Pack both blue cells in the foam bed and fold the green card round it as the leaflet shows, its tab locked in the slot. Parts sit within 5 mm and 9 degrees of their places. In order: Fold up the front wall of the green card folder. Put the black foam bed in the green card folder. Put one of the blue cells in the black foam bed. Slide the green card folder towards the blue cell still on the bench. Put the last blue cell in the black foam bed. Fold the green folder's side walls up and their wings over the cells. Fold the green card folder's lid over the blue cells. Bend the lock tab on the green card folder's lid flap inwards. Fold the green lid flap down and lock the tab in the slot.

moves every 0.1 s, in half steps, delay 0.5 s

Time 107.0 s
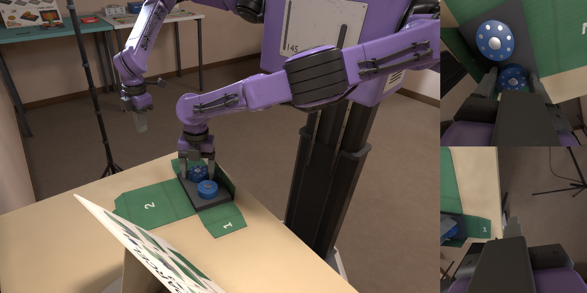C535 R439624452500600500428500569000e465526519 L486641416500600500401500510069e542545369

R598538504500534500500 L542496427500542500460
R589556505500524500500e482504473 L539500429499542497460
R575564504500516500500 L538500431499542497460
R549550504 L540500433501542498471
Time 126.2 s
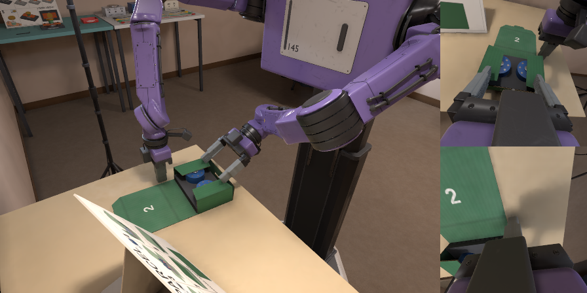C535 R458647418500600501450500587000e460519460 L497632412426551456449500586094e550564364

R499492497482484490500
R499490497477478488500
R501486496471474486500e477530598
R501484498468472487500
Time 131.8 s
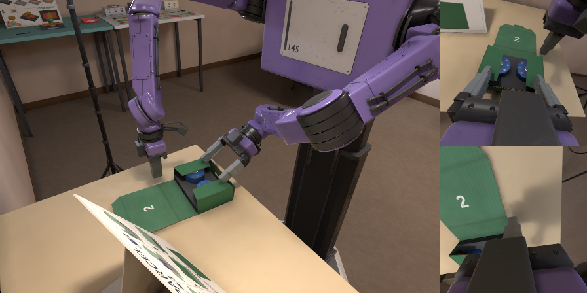C535 R456642417500600499454501589000e460515462 L497632412426551456449500586093e550564364

R503502491
R503500491
R503494491
R503490491
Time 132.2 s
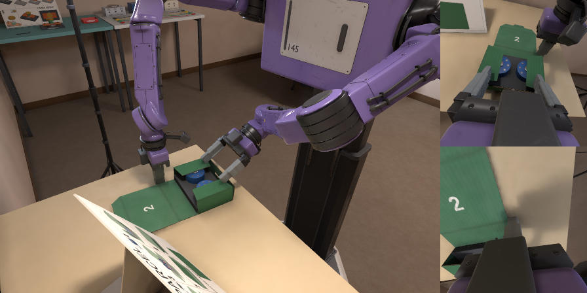C535 R457647416500600500454500589000e461519457 L497632412426551456449500586094e550564364

R505484491
R507480492
R508478494e497486514
R510476495
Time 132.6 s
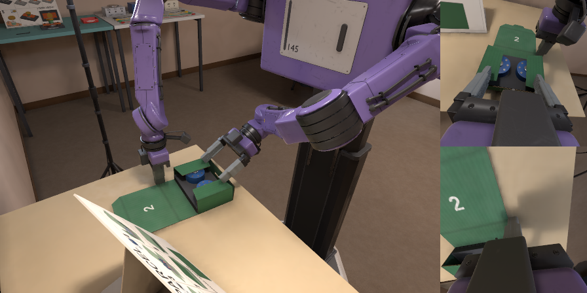C535 R457647416500600501453499588000e461519456 L496632413426551456449500586094e550564364

R511476498
R513476498496500507500
R515476499491500514500
R519476500487500519500e552440440
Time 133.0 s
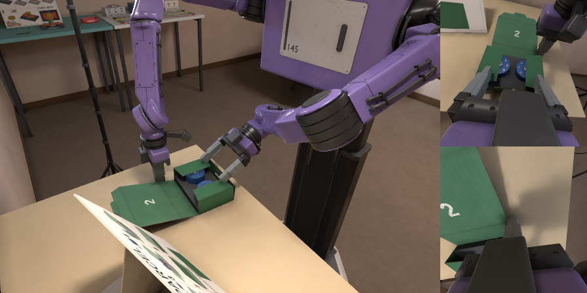C535 R458644415499600500453499588000e462517456 L496632412427551456448500586094e550564364

R522478503487500519500e560442436
R527482509489500520500
R523486512488502517500
R494490519487510500500e484492535
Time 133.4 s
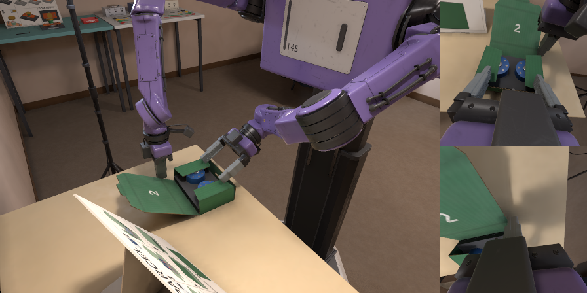C535 R459641416497600499453499588000e462513457 L496632412426551456448500586093e550564364

R461496527489518483500e503484510
R440504522490526473500
R439508500486528472500
R443506476484530473500
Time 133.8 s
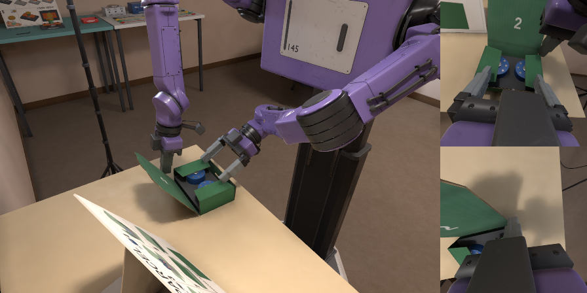C535 R462637417483598493453499588000e471504446 L496632412426551456449500586094e550564364

R451508469484528473500
R455512470486528472500
R457514473486530472500e494552481
R457514471486530472500
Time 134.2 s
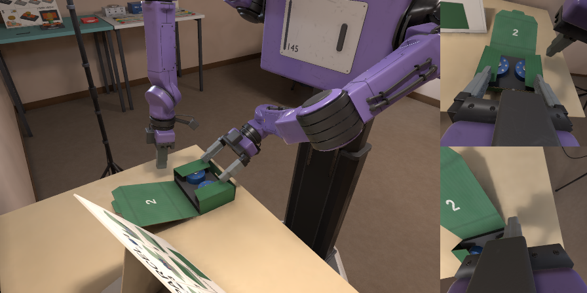C535 R457637421490599487465509593000e472501447 L496632413426551456448500586093e550564364

R458514469486530472500
R455514470486530472500
R455514472486528474500
R456512474485528476500
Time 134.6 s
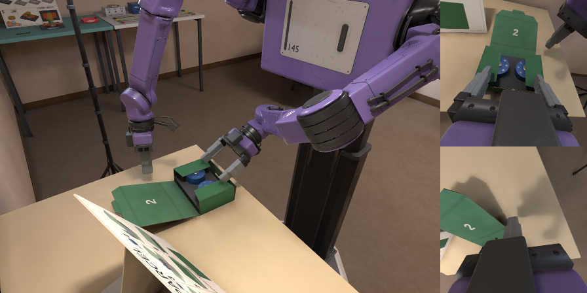C535 R448638416503598478484522596000e480507433 L497632412426551456449500586094e550564364

R460512474487526477500
R470508481491518484500
R482506490494510492500
R491502495497504497500
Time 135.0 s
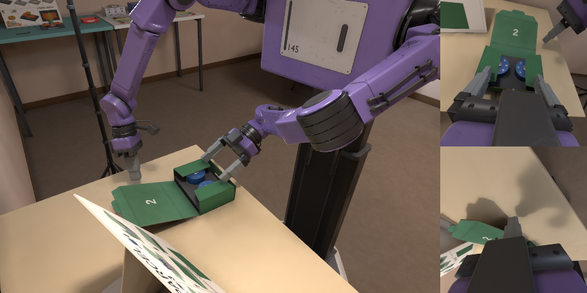C535 R440641411515594468507531595000e477517432 L497632412426551456449500586094e550564364

hold
hold
hold
R506504487500496500500
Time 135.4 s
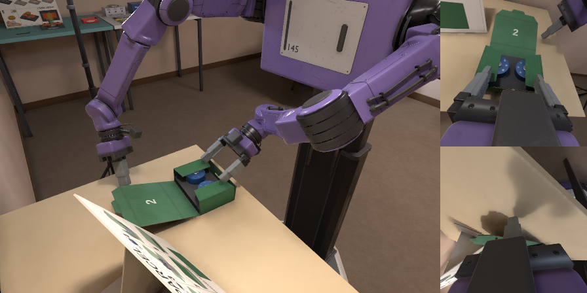C535 R434642407522589459524536590000e472526436 L497632412426551456449500586094e550564364

R515506475500492500500
R520506465502490501500
R520502465502490501500
R524480479e512474489
R529456495500496500500
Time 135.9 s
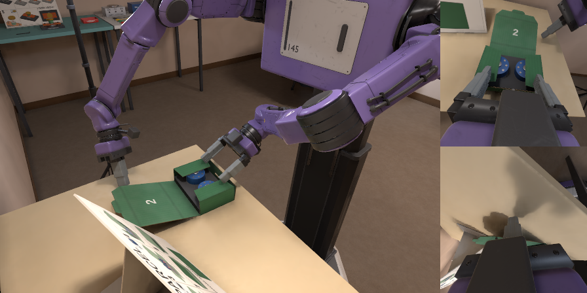C535 R434642407522588458525536590000e471527437 L497632412426551456449500586094e550564364

R537440510498498499500
R545438515494496498500
R556448517488488498500
R563456515480480497500
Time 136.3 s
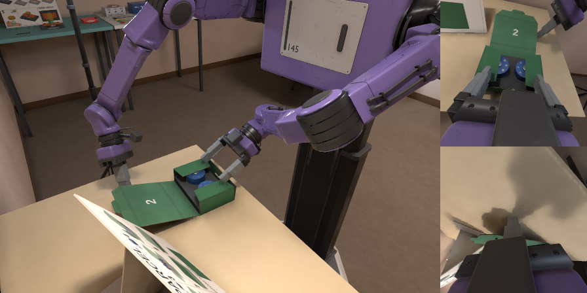C535 R436643403524588459521536591000e473528434 L497632412426551456449500586094e550564364

R569464515473476497500e479450548
R570468517471476499500e472458558
R568472519471476499500
R568480519471476499500
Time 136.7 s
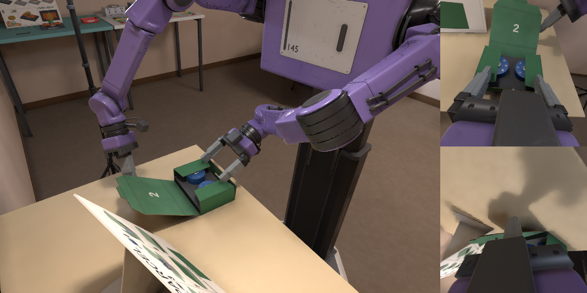C535 R442633403524588459519537591000e476516434 L496632412426551456449500586093e550564364

R564484517472480501500
R559486520476482502500
R548486521485488501500
R538488519
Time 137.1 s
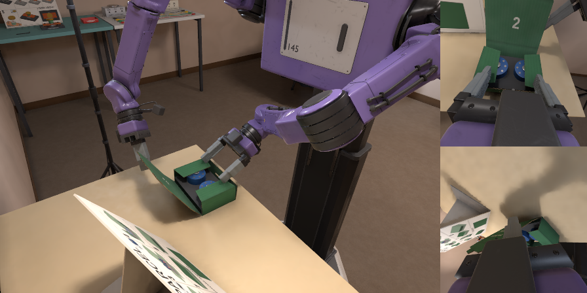C535 R453626406529582450507550586000e474506441 L496632412426551456449500586094e550564364

R530496517
R528504518e494496519
R529512520e489504520
R531514521
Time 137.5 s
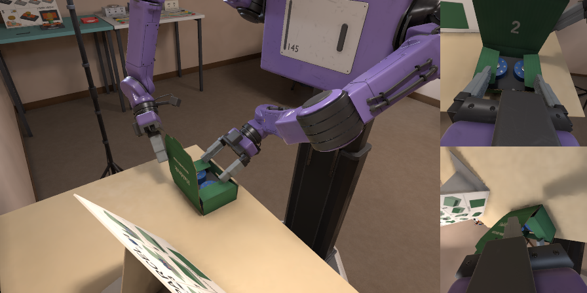C535 R465622410535573441496564577000e469502451 L496632412426551456449500586094e550564364

R531516521
R530518519
R525520515
R518520510 L501510496
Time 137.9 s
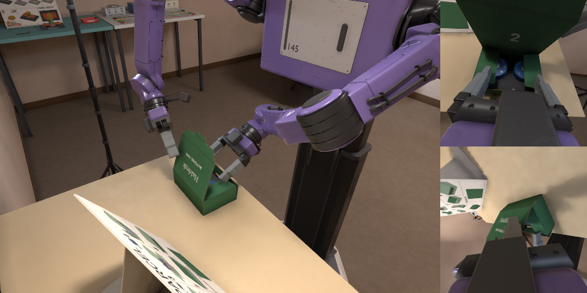C535 R471621413537571440494566575000e469500454 L496632412426551456449500586094e550564364

R511518506 L503496497501498496500e502500494
R507514504 L512480502501496496500e497490497
R505512504 L538476519e487486513
R505512504 L570482543e486496529
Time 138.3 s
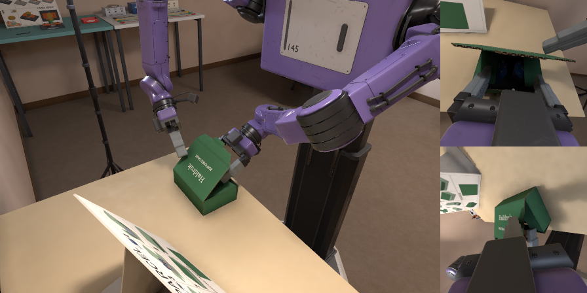C535 R477623417537571440494566575000e467501457 L496632412426551456449500586094e550564364

R507518504 L591496556e495520539
R505520504 L593502557e505538540
R506518502 L573508546e512542534
R504516501500500500500 L549510531500498500460e513536523
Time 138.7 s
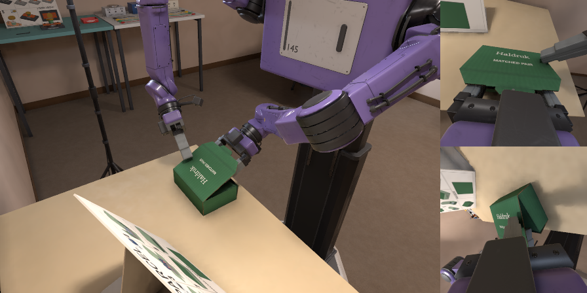C535 R479627419537571440494566575000e465504458 L497631412427552456448500585094e550563363

R502512501 L524508517498500499460e508522513
R502512501 L511504506498500499460
R502516501 L504502501500500500460
R502520501 L500500500505496504460
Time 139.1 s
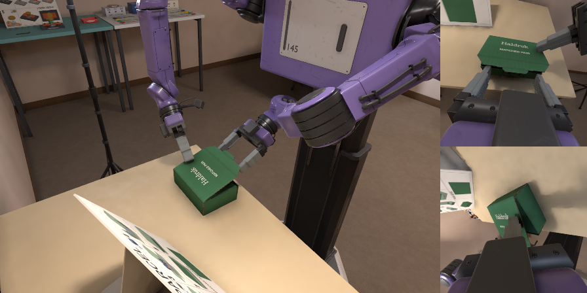C535 R480629419537571440494566575000e464506458 L511629421428553455447500585094e549565369

R502518501 L500500500532476519482
L498500499561454538500e536542482
L499502497582440551500
L499502497588434557500
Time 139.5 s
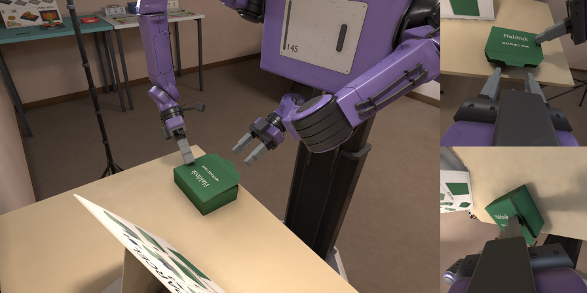C535 R481631419537571440494566575000e463509458 L518630425428553455447501585049e551570372

L499502497590434558500e560558486
L498500499588434557500
L499500497584438556500
L498500499578442552500e551542498
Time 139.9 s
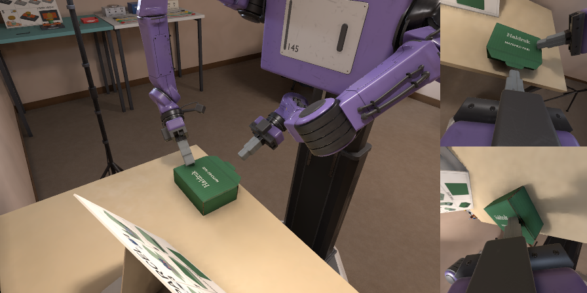C535 R481633419537570439494567574000e463510458 L518630425428553455438481576000e553573371

L498502499555458536500
L498502499533476522500
hold
hold
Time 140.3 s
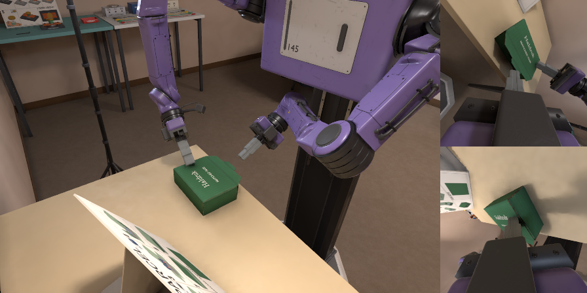C535 R481633419537570439494567574000e463510459 L518630425429553455433429521000e563583368

hold
hold
hold
hold
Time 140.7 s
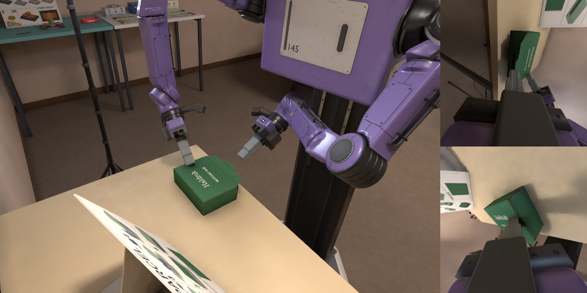C535 R481633419537570439494567574000e463510459 L518630425429553455453415474000e570589368

L497500497
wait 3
L487508495503496499500
L475516492503494497500
L466522488503492497500
